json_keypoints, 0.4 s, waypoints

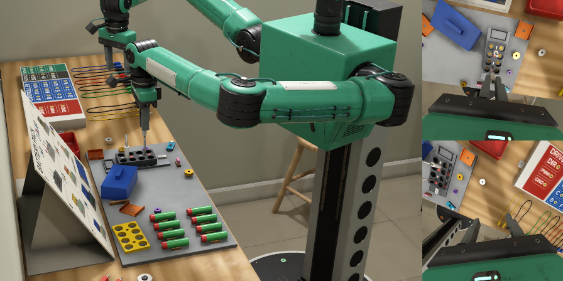R 438 -468 1061, 0 0 -100, 34 -94 0, 60. L 489 -234 983, 0 0 -100, -30 -95 0, 11. Camera 1294 1138 1767, -53 -71 -46, -81 59 3
{"right": {"points": [437.5, -468.5, 1181.2, 424.1, -430.7, 1061.3, 451.0, -506.0, 1061.2]}, "left": {"points": [488.9, -233.4, 1103.1, 484.2, -248.7, 983.1, 493.7, -218.8, 983.0]}}

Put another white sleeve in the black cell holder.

{"right": {"points": [437.1, -468.4, 1181.3, 423.7, -430.6, 1061.4, 450.6, -505.9, 1061.3]}, "left": {"points": [489.2, -233.5, 1092.6, 486.3, -243.5, 972.7, 492.4, -224.5, 972.6]}}
